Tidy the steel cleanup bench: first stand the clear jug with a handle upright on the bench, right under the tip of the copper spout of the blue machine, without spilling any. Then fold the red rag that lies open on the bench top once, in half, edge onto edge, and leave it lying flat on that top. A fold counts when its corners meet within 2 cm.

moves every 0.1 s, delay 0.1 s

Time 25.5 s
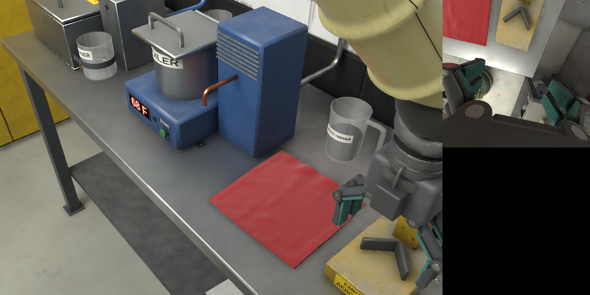C540 R553615338500600500566500425112e472475304

hold
R495500505501500499500
R487501513503499497500
R476501522506499494500
R468502530509499492500
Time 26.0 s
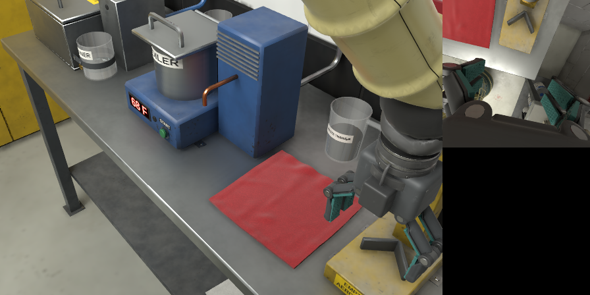C540 R550615342503600503566501425112e470474304

R465504536510498490500
R467506541511498489500
R473510544512498488500
R479512547513498488500
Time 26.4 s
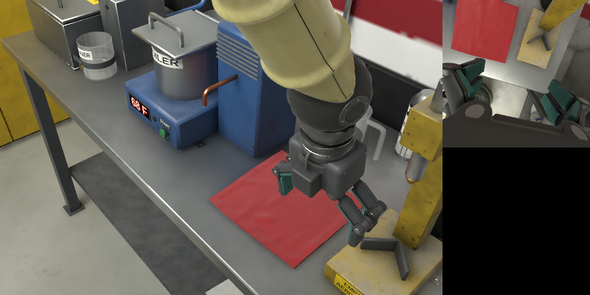C540 R536618358518597518568501427112e463468305

R487515549514498488500
R495518549514498487500
R503521548514497487500
R509522548514497488500
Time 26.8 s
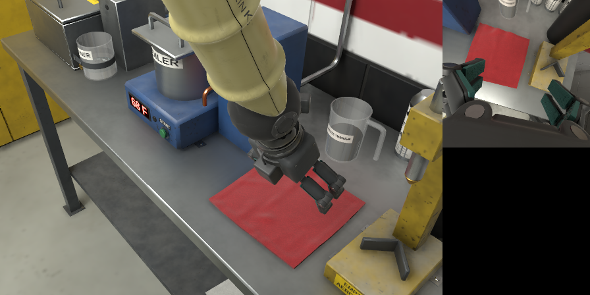C540 R532625379534587536571502429112e465471312

R514523547514497488500
R517523546513498488500
R517523546513498488500
R517523546513498487500
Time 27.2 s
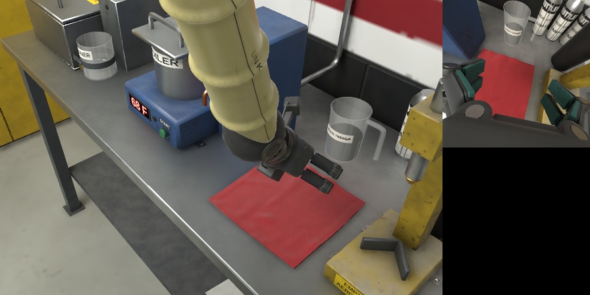C540 R538634400546571553573502432112e478485320

R519523544513498487500
R521523543513498488500
R523523540513498488500
R523523536512498489500
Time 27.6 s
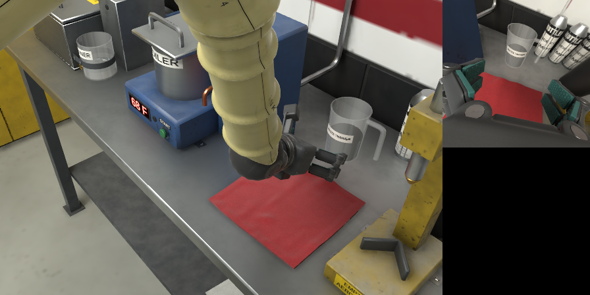C540 R546644419556551565576501435112e489505329

R520519529510498491500
R515513520508498493500
R509507510505499495500
hold
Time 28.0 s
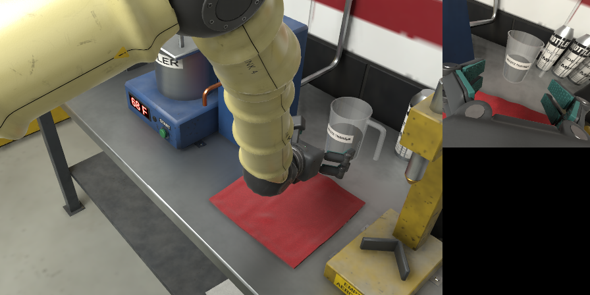C540 R554651430559536572577500436112e496524335

hold
R501499501
R506501507500501500500
R512502514500502500500
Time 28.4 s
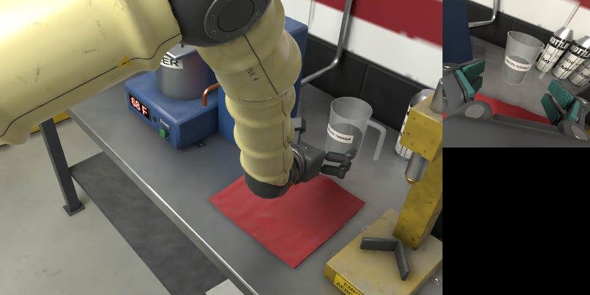C540 R555652431560534573577500436112e497526335

R517504522500502500500
R521505526500503500500
R522504527
R522503526
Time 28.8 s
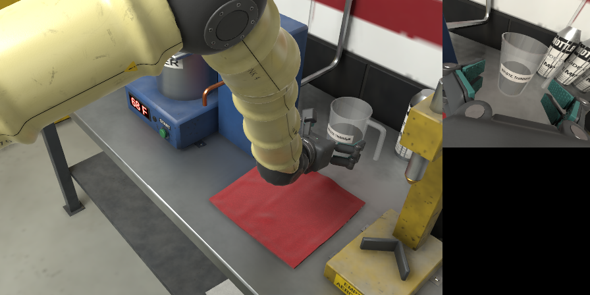C540 R563654441562534571575500434112e496532342

R519503522
R514503518
R512501514
R509501511
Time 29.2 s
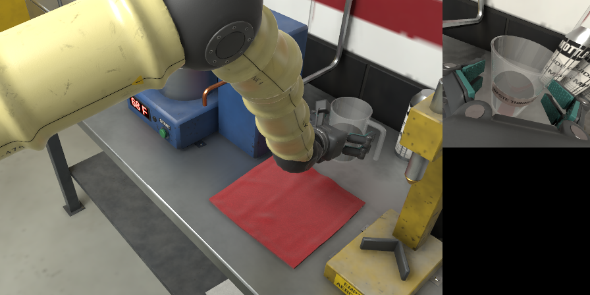C540 R571655450562534570575500434112e495539347

R505500506
hold
hold
R499500500500501500460
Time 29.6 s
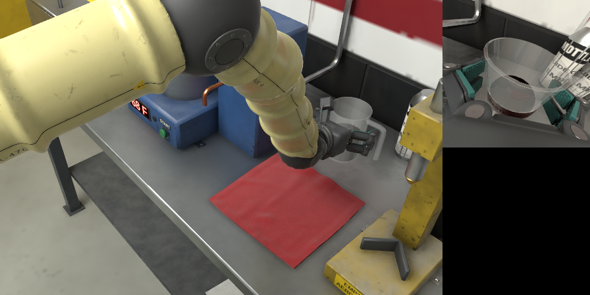C540 R573655452562534570575500434112e495541349

R499500500500501500460
R499500500499500500460
R500499500
hold
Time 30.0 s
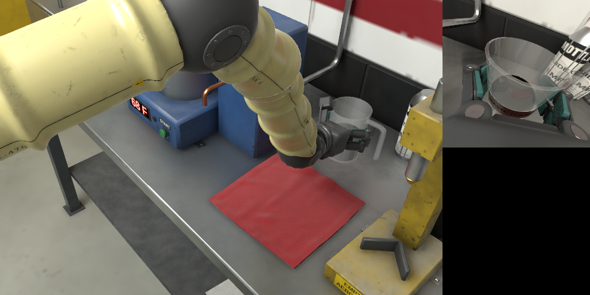C540 R573655452563535570574500433085e495541350

hold
R500498500
R499492498
R496485496
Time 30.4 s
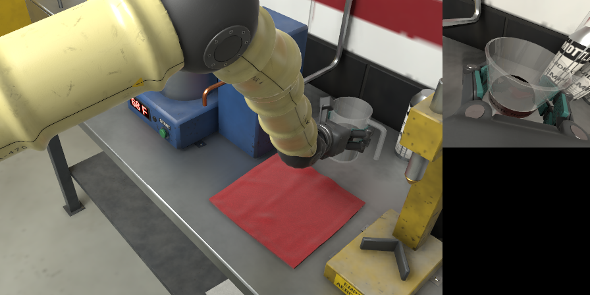C540 R573655452563535570574500433085e495541349

R494483494
R493487493
R495492496
hold
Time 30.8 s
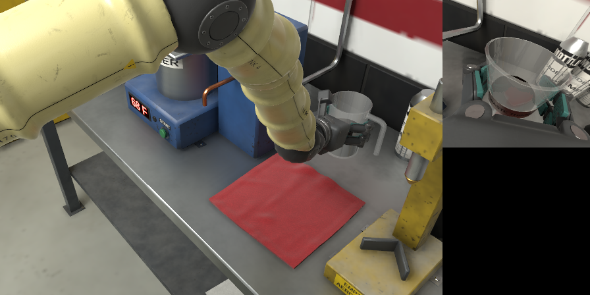C540 R571649449563535570574500433085e494535347

hold
hold
hold
hold
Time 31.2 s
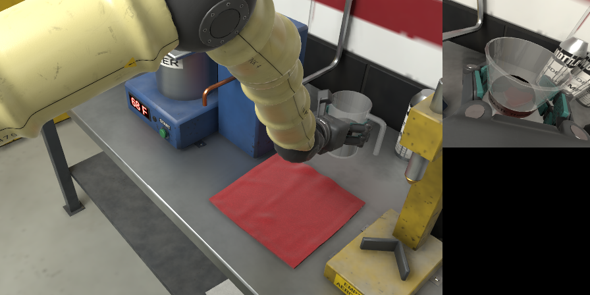C540 R571649449563535570574500433085e494534347

hold
R499498500
hold
hold
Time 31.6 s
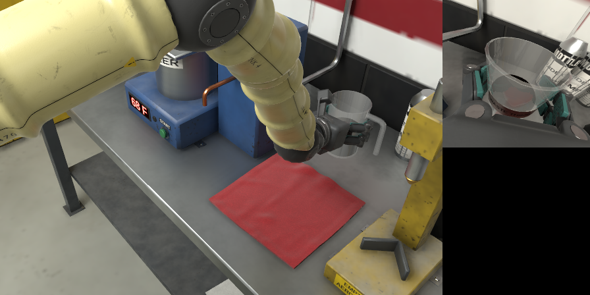C540 R571649449563535570574500433085e494534347

hold
R492499494500498500500e505498490
R484499487500495500500
R476498478501493500500
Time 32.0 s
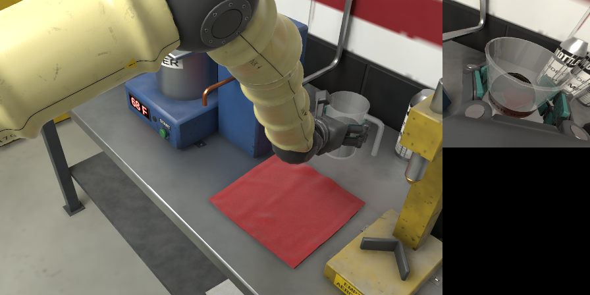C540 R568649447561535571576500435085e495533346

R469498473501491500500
R463499469500489500500
R460499467500488500500
R458499465500487500500
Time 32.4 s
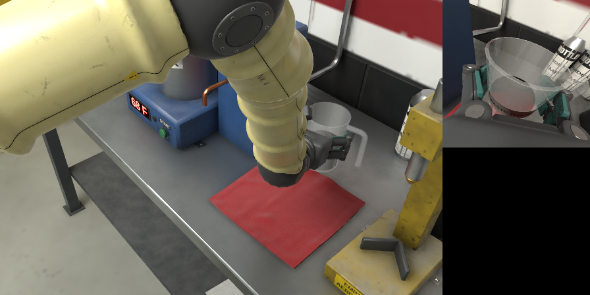C540 R554649436551534579584500446085e498528333

R458499465500487500500
R456500467500486500500
R453500473500485500500
R449501480500483500500
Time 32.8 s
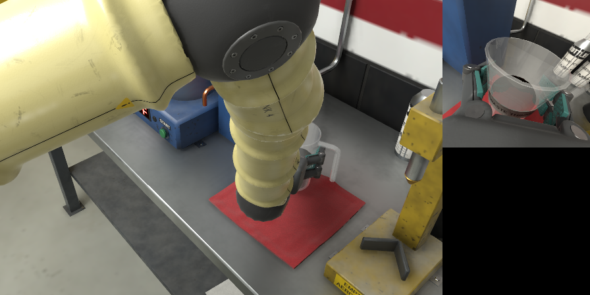C540 R536649421535534587593500462085e502523317

R448502488500482500500e505501478
R447503496500481500500
R447504503500481501500
R449505510500482501500
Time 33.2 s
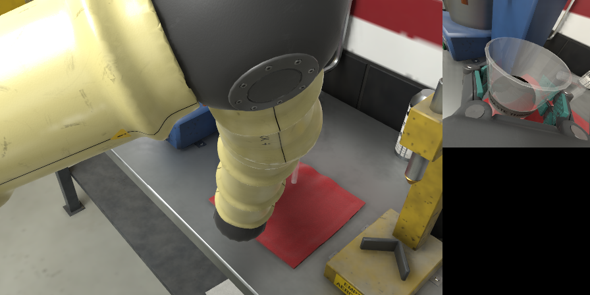C540 R514650418512534593599500488085e503523309

R453504515500484500500
R462503522500488500500
R471503527500493500500
R478503532500496500500
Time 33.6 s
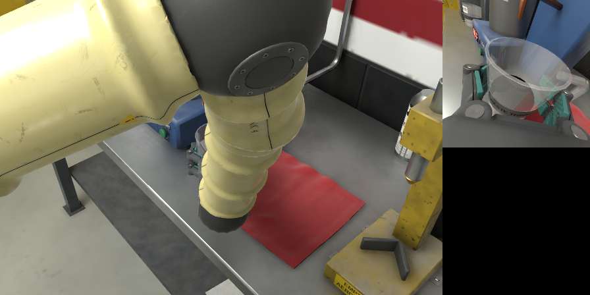C540 R496652425493534594600500507085e503524315

R484502533
R488501529
R490502521
R494504512
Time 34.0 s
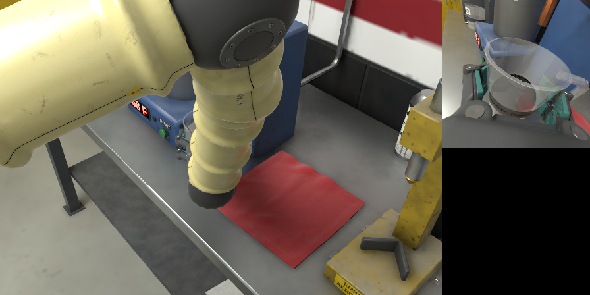C540 R489653439491534594600500510085e500527327

R497506506
hold
hold
R500500499
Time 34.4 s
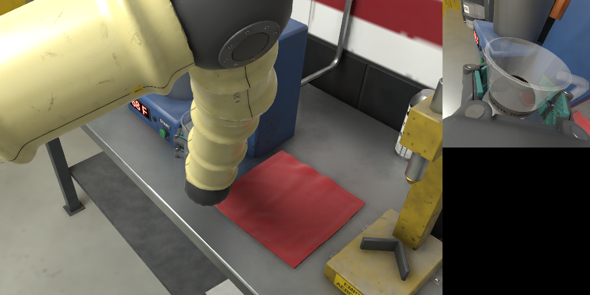C540 R488655441491534594600500510085e500529331

hold
hold
hold
R499500500500500500519
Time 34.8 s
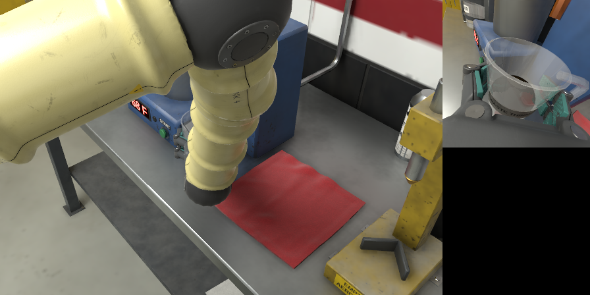C540 R488655441491534594600500510085e500529331

hold
hold
R500500500
R501499494
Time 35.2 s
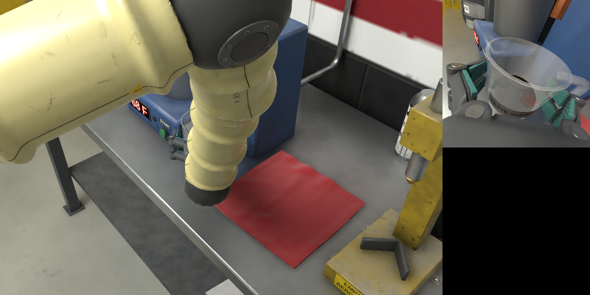C540 R488655441491534594600500510104e500529331

R502498484
R502496472e506494476
R503495463e507492469
R505494459499500499500e505489468
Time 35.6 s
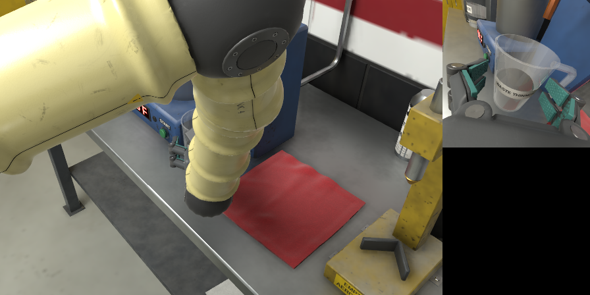C540 R489654432491534594600500509104e501528325

R505494460498499498500
R505495467495499497496
R505497478491499494500
R505497486488498491496
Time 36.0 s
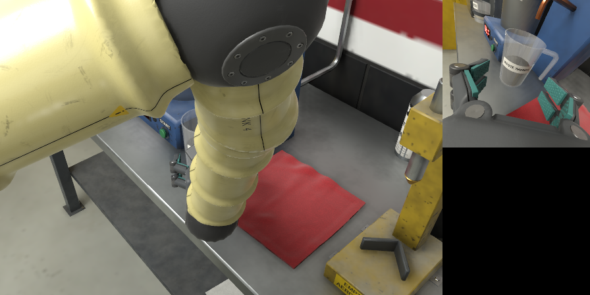C540 R491652416492539592599497510101e502521313

R506497491486498490500
R507497491485498490497
R507497491484498489500
R507497491484498489497
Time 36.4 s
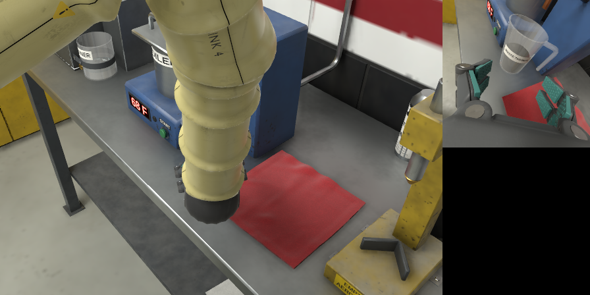C540 R494651411496558581598485515095e494508319

R507496492484498489500
R507496492484498489497
R507496491484498488500
R507497491485498488496
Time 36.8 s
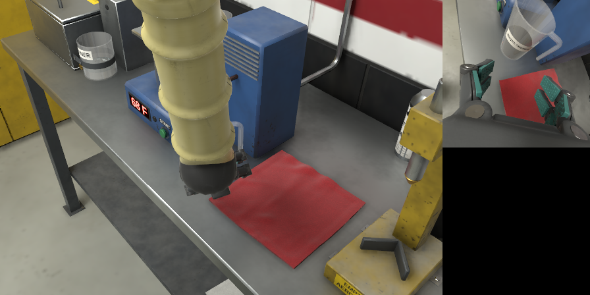C540 R497650407505575566594474523089e480494331

R507497492485498489500
R508497491484498489497
R508497490484498489500
R509497490484497491493
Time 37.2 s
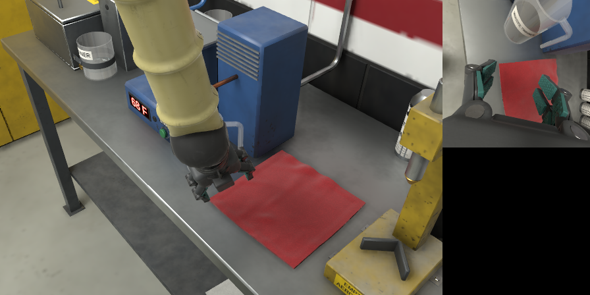C540 R500649402515586548588466533082e463486347

R510500490483495494500
R511503489485494497489
R511504490488494500500
R510504492491495502500e548512447
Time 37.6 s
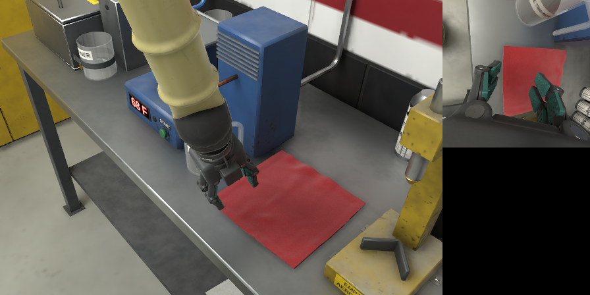C540 R505649398519594529582468547065e460484348

R509504493492495503489e547518448
R510505492490494505500e547526448
R513507490488492506490e544531453
R513508488488491507500e535532465
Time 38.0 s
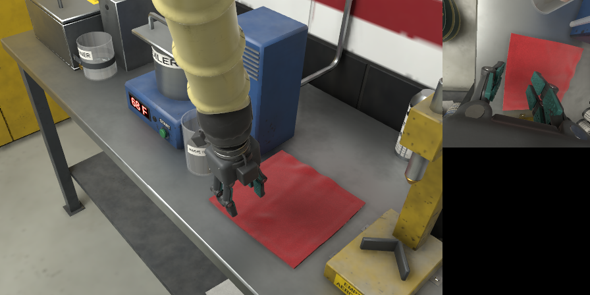C540 R509651394511598517579481558051e481491325

R513507489488492507496e526528477
R509505492491494505500e518522487
R505503495494496504500e511514494
R502502497496498502500e505507498
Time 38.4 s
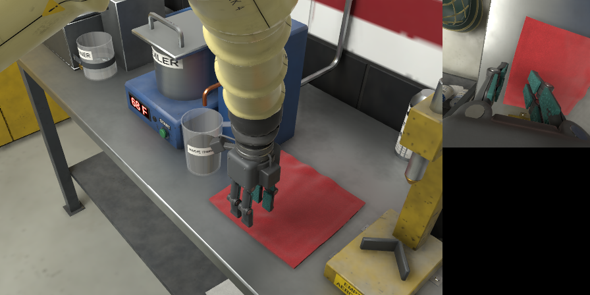C540 R514654390501600502573498568043e493503314

hold
hold
hold
R499499500
